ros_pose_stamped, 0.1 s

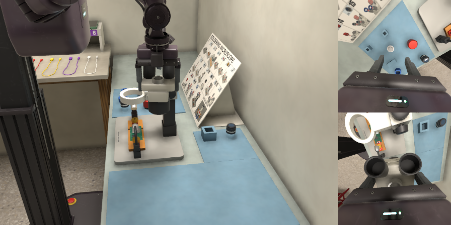R 339 -136 274, 0 0 -100, 99 -15 0, 96. L 359 316 153, 0 1 -100, -70 -71 0, 60. Base. Camera 269 -968 655, 10 86 -49, 99 -12 -1
right_pose: {position: {x: 0.3388, y: -0.1360, z: 0.2738}, orientation: {x: 0.757, y: 0.653, z: -0.002, w: 0.001}}
right_gripper: {position: 0.0959}
left_pose: {position: {x: 0.3592, y: 0.3156, z: 0.1533}, orientation: {x: -0.926, y: 0.378, z: 0.003, w: 0.002}}
left_gripper: {position: 0.0598}
base: {forward: 0.0000, left: 0.0000, turn_left: 0.000}

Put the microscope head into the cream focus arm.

right_pose: {position: {x: 0.3360, y: -0.1214, z: 0.2813}, orientation: {x: 0.704, y: 0.710, z: 0.002, w: 0.001}}
right_gripper: {position: 0.0746}
left_pose: {position: {x: 0.3589, y: 0.3157, z: 0.1535}, orientation: {x: -0.926, y: 0.378, z: 0.002, w: 0.002}}
base: {forward: -0.0001, left: 0.0001, turn_left: 0.000}
